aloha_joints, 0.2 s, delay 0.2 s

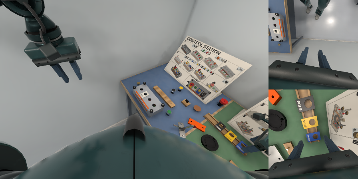R joints 58 109 -100 111 -95 49 -26, 202 -537 917, 0 0 -100, 48 -88 0, 70. L joints -28 136 40 121 -54 73 -108, 362 216 1194, 0 0 -100, -34 94 0, 33. Torso joints 508. Base. Head 0 50. Camera 106 0 1431, 64 0 -77, 0 -100 0
[-0.494, 2.374, 0.703, 2.112, -0.941, 1.273, -1.878, 0.30, 1.017, 1.909, -1.750, 1.943, -1.666, 0.848, -0.449, 0.64, 0.508, 0.000, 0.000, 0.000, -0.001, 0.874]

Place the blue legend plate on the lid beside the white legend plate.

[-0.494, 2.374, 0.703, 2.112, -0.941, 1.273, -1.878, 0.30, 0.989, 1.847, -1.804, 1.886, -1.684, 0.767, -0.426, 0.64, 0.508, 0.000, 0.000, 0.000, -0.003, 0.872]
